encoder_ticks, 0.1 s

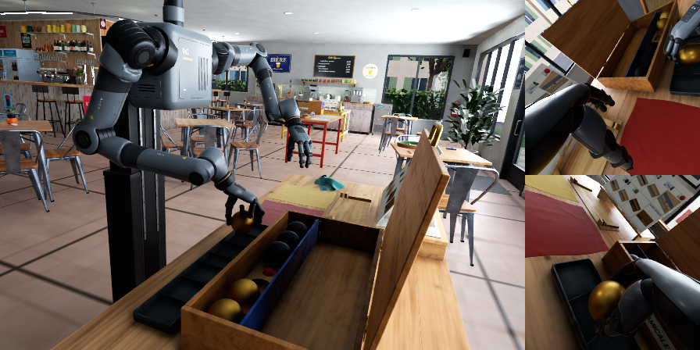R joints -36 4 -13 118 -164 50 151, 340 -86 79, 0 0 -100, 90 43 0, 66, tips 16 5 124, 27 88 125, 6 87 125, -13 40 60. L joints 64 95 -106 132 37 -15 38, 441 229 223, 0 0 -100, -71 71 0, 89, tips 17 6 124, 28 -100 125, 6 -100 125, -13 -40 66. Torso joints 813. Base. Camera 658 -1014 495, -26 93 -26, 96 29 6
1642,2090,1897,3389,179,2613,3763,66,16,5,124,27,88,125,6,87,125,-13,40,60,2771,3134,845,3550,2465,1879,2478,89,17,6,124,28,-100,125,6,-100,125,-13,-40,66,813,0,0,2048

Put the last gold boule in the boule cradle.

1608,2008,1925,3409,180,2638,3672,51,20,45,117,25,66,123,6,67,121,-13,41,57,2769,3131,847,3549,2461,1876,2482,89,17,6,124,28,-99,125,6,-100,125,-13,-40,66,813,0,0,2048
